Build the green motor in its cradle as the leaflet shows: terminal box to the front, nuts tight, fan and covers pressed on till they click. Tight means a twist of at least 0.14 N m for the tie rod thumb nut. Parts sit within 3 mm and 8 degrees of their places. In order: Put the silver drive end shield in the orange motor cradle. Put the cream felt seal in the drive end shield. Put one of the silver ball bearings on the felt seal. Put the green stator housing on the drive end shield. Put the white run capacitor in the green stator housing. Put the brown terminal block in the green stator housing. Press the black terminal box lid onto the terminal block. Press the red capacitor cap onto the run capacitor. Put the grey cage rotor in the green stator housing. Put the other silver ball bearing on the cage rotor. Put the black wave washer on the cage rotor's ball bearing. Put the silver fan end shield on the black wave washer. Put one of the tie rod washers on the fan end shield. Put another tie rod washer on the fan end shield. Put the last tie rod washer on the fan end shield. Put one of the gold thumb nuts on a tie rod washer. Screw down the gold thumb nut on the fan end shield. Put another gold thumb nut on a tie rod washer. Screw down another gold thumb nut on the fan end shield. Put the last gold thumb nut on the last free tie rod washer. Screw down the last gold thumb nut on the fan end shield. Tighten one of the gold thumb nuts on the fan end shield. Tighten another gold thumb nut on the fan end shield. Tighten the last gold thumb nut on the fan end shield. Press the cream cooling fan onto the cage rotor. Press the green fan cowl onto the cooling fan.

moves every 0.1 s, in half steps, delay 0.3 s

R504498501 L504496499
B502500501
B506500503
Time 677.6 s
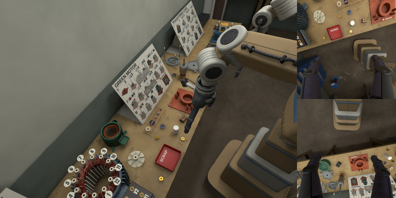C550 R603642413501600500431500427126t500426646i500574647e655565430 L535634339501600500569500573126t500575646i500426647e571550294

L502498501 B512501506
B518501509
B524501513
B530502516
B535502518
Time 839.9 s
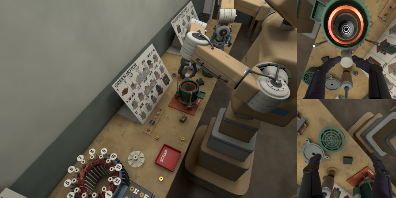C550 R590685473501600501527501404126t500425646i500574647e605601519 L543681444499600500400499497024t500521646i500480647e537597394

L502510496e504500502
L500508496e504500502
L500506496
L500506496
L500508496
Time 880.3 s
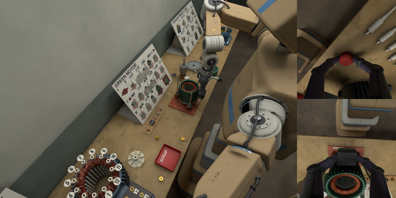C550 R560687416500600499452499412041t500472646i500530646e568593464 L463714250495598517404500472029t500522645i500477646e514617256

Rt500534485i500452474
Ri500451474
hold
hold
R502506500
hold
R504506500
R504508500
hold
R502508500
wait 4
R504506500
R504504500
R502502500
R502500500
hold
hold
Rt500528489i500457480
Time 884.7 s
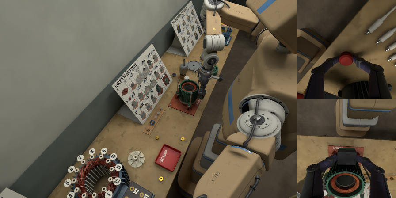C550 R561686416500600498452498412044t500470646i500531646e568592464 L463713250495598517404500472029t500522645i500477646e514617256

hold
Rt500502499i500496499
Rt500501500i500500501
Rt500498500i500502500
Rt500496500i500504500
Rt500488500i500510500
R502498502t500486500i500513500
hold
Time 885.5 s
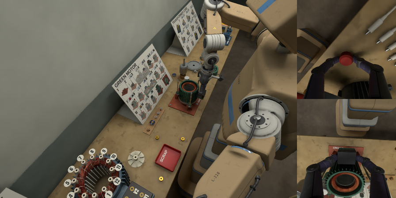C550 R561685415500600499452499412047t500468646i500532647e568592464 L463713250495598517404500472029t500522645i500477646e514617256

hold
hold
hold
hold
hold
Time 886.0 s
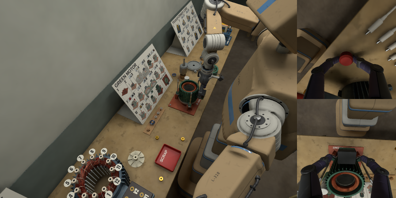C550 R561685416500600498452498412075t500454646i500545647e569592464 L463714250495598517404500472029t500522645i500477646e514617256

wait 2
Re502482490
Re504452476
Re506434464
Re508428456
Re512434452
Re514440448 L504492502
R504488500 L504480500
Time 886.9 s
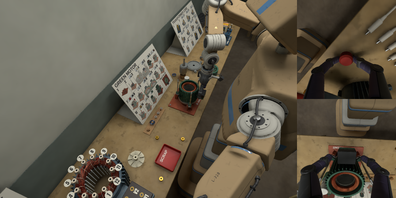C550 R561685415499600499452499412075t500454646i500545647e570580457 L463713250495598517404500472029t500522645i500477646e514617256

R506476500 L506462496
R506466500e518472500 L512446490
R506458502 L522438486
R508456504500498500500 L542446484
R510460508500494500500 L560456486
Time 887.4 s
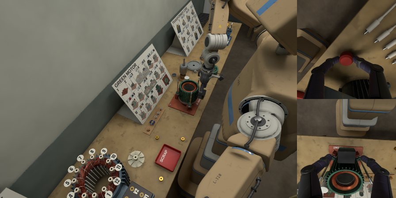C550 R561683415499600499452499412075t500454646i500545647e574569451 L464709249494598517404499472029t500522645i500477646e516615253

R512466516500484502500 L570466492
R516472522502474502500 L568474500
R518476528502470504500 L562482518
R520480532502468504500 L558486538
R520480534502468504500 L552490554e542502484
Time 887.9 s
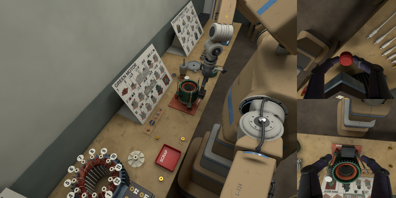C550 R563673417498600498459498409075t500454646i500545647e581561454 L476698246494598516404499472029t500522645i500477646e532609242

R520480534502468504500 L550492562e536506486
R520480530502470504500 L550492564e532506490
R520482528502470504500e532484518 L548492564
R516486524502476504500e530484510 L540494556
R518494512502480500500e526462462 L530494548
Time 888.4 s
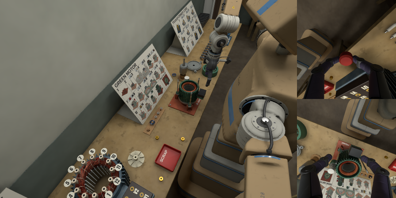C550 R567668426495600499487499401075t500454646i500545647e590557462 L490695257494599516404499472029t500522645i500477646e544608237

R514496510502484498500e533424370 L524496544
R506490516502488500500e537428362 L524496552
R502484520500492500500e526466436 L526494564
R504492514498494498500e510494496 L528492576
R504498510 L526490578
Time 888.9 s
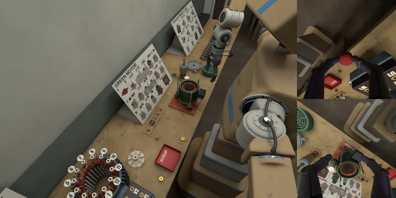C550 R571666430494600500506500400075t500454646i500546647e596548452 L498694270494599516404499472029t500522645i500477646e547609236

L526490576
L528490574
L528492568
L524492562
L518492552
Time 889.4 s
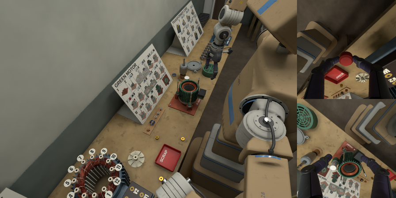C550 R571665433495600499510500400075t500454646i500546647e600544444 L505693290494598516404499472028t500522645i500477646e538609239

L512494538
L508496522
hold
L504496502502500500500
hold
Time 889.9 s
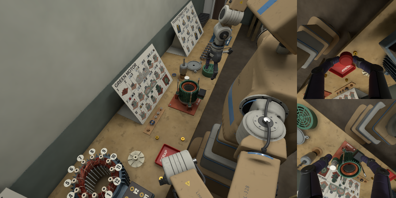C550 R571665432495600499510500400075t500454646i500546647e600544444 L509692303494598516404499472028t500522645i500477646e528609244

hold
hold
L500498500
L500498500
hold
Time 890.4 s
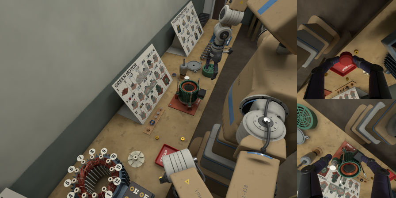C550 R571665432495600499510500400075t500454646i500546647e600544444 L509692303495598517404500472028t500522645i500477646e529609243

hold
B500499500
B501490500
L502496502 B502475499
B502460499
B503448498
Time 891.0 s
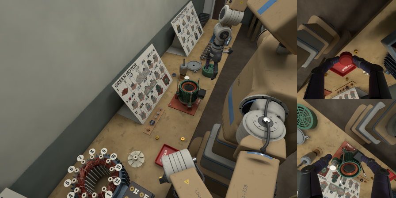C550 R571664433495600500510500400075t500454646i500546647e601544446 L509693304495598518404500472028t500522645i500477646e529609245

B504442498
B504442498
R498498496 B503449498
B502459499
B502473499
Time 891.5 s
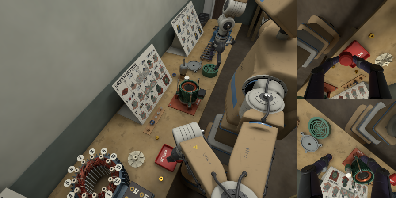C550 R583665458494600499509500400075t500454646i500546647e612544469 L520692329495598517404499473028t500522645i500477646e539609269

hold
hold
hold
hold
hold
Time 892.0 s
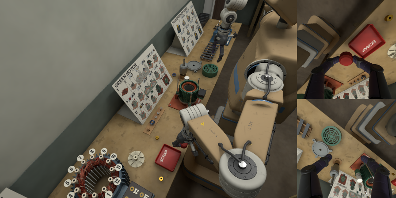C550 R588665469494600499509500400075t500454646i500546647e617544480 L525692340495598517404499473028t500522645i500477646e544609280

L498492516
L488488528500502500500
L477486540500504500500
L471484550500504500500
L467482558500506500500
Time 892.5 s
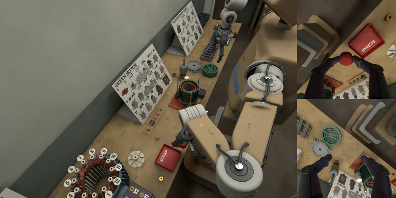C550 R588665468494600499509500400075t500454646i500546647e617544480 L523691342495598517404500473028t500522645i500477646e541609281

L467480558
L467480560500504502500
L471480558500506502500
Re498502500 L473480560e455482557
L477480560500506500500e459470557
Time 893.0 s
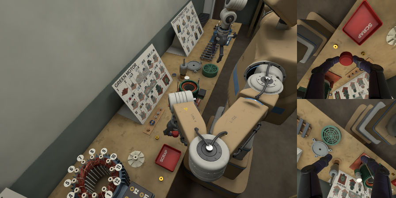C550 R588665468495600499509500400075t500454646i500546647e617544480 L514688356496598518403500477028t500522645i500477646e526609294

L489478558500506502500e467464556
Re498500500 L505474560500506502500e471462556
L517472560500506500500e473464558
L525472560500508500500e477460560
L527474560502508500500e483466560
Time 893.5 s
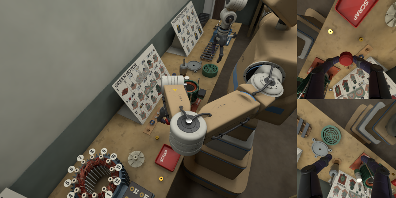C550 R588665468495600499509500400075t500454646i500546647e617544480 L509684370496598518402499482028t500522645i500477646e518604306

L527472558500508500500
L527470560500508500500
L525470560500506500500
L527470560502506500500
L529470562502508500500
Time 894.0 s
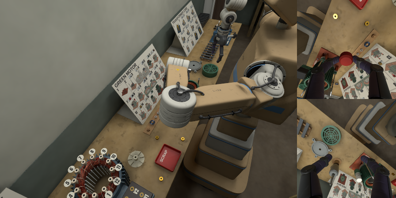C550 R588665468495600500509500400075t500454646i500546647e616544479 L515677385497598517401499489028t500522645i500477646e512594321

L529472564500508500500e501470566
L529476564500506498500e507460568
L529482560500504498500e509468564
L529486560
L531494560502502500500
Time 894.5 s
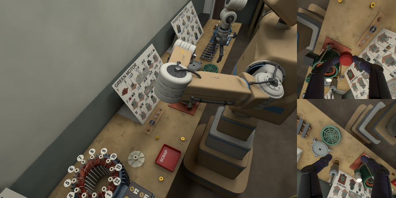C550 R588665468495600500509500400075t500454646i500546647e617544479 L521670401498598518400499495028t500522645i500477646e511588338

L533496562
L533498560
L533498562
L535498564
L535496562
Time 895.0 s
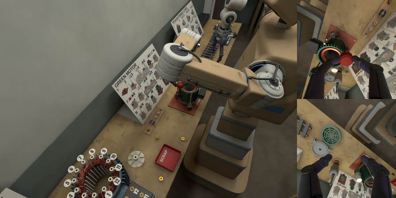C550 R588665468495600499509500400075t500454646i500546647e617544479 L530668418499598518400500497028t500522645i500477646e514583358

L535496562
L535496562
L533500560
L529504554
L521518540e525510544
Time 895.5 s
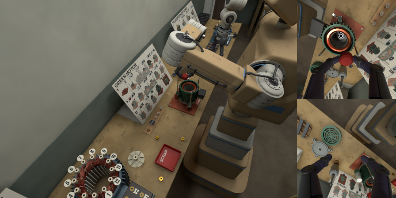C550 R588665468495600499509500400075t500454646i500546647e617544479 L538668435499598518400500497028t500522645i500477646e520584375

L512530524
L506532512
L506526504
L504518500
L502514498
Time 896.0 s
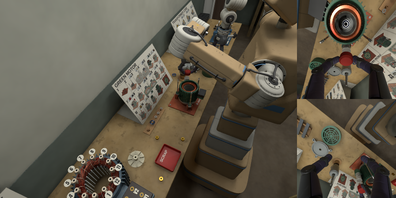C550 R588665469494600499509500400075t500454646i500546647e616544479 L543674445500598518400500497028t500522645i500477646e525587385

L500510498
L500508496
hold
hold
hold
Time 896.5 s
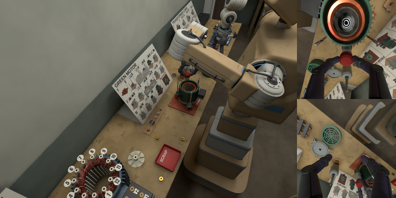C550 R588665468494600499509500400075t500454646i500546647e616544479 L543678445499598518400500497028t500522645i500477646e525590386

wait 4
L502500496
L500502494
L500502492
L500502494
L500500496
hold
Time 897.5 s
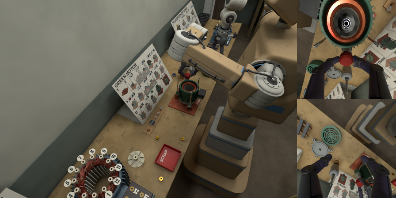C550 R588665468494600499509500400075t500454646i500546647e616544479 L543679444499598518400500497028t500522645i500477646e524591385

hold
L500498496496500498500
L498498496494500496500
hold
hold
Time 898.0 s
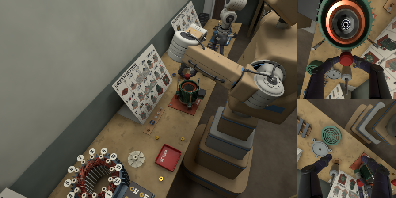C550 R588665468494600499509500400075t500454646i500546647e616544479 L542679444500598517400500497028t500522645i500477646e524591385

L502498498
hold
hold
L504498500
L504500500
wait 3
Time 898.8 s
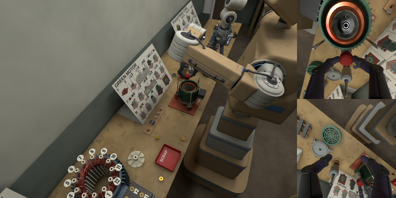C550 R588665468494600499509500400075t500454646i500546647e616544479 L542680444501599516400502497028t500522645i500477646e525591386

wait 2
L502498498
L502500498
L502502498
hold
L502500498
L502502498
L502504498
hold
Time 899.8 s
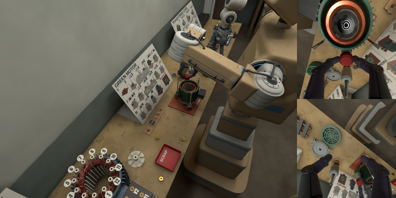C550 R588665468494600499509500400075t500454646i500546647e616544479 L542680444501599516400502497028t500522645i500477646e525592386

L502500498
hold
hold
hold
L502498496t500471486i500542477
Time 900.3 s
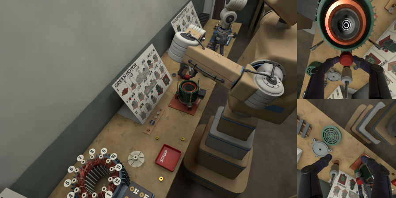C550 R588665468494600499509500400075t500454646i500546647e616544479 L542681444501599516400502497028t500522645i500477646e525592386

L502500496t500468483i500546473
L500502496t500467483
L500504498i500546472
L500504498
L502504498
L502504498
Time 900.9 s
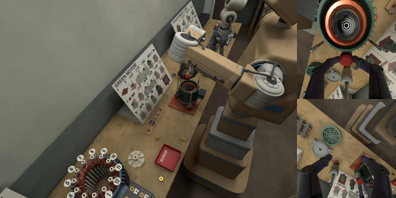C550 R588665468494600499509500400075t500454646i500546647e616544479 L542682444501599516400502497027t500521645i500477646e524593386

L502504498
L502506498
L504508498
L502508498
L502508498
hold
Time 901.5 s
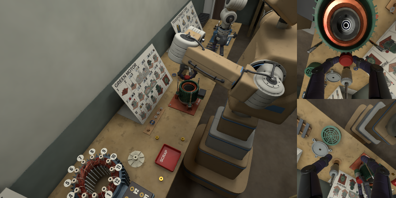C550 R588665468494600499509500400075t500454646i500546647e616544479 L542683444501599516400502497027t500521645i500477645e524593387

hold
hold
L502508498
L502510498
hold
hold
L502512498
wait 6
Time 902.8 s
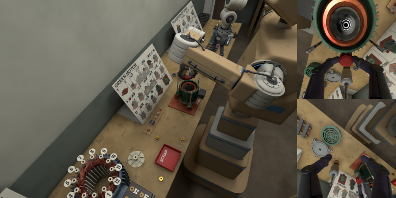C550 R588665468494600499509500400075t500454646i500546647e616544479 L542683444501599516400502497027t500521645i500477645e524594387

L504508498t500473487i500540479
L504506498t500478491i500533485
L504504498t500482493i500529489
L504500498t500484495i500525491
L502498498t500485495i500523492
L502496498t500486496i500521493
L502496498t500487496i500519494
L502494498i500518494
Lt500488496i500517495
L502494496
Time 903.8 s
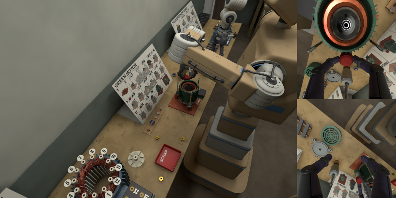C550 R588665468494600499509500400075t500454646i500546647e616544479 L542683444501599516400502497029t500522645i500477646e525593387

hold
L500496498i500517495
hold
hold
Lt500489497
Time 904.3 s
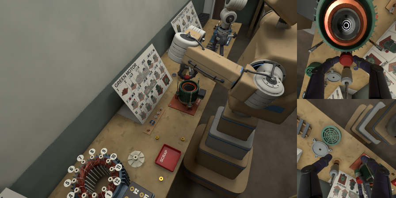C550 R588665468494600499509500400075t500454646i500546647e617544479 L542682444501599516400502497029t500522645i500477646e524593387

Li500516495
L502498498
L502500498
L502502498
L502502496
